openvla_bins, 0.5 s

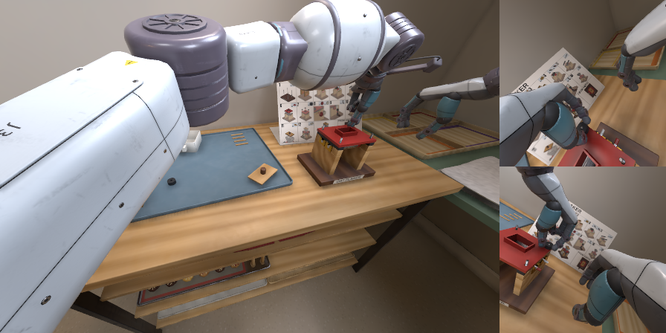R 530 -125 541, -6 71 70, -22 -69 69, 45, tips 22 25 153, 29 90 155, 6 91 154. L 366 -162 586, 0 78 62, -31 59 -75, 2, tips 13 -40 154, 35 -70 154, 9 -54 88. Camera 406, 0 -78 -62

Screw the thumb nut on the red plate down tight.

127 128 128 128 128 128 97 128 128 128 128 128 128 128 128 128 126 127 129 128 128 128 9 124 139 129 131 117 130 128 128 128
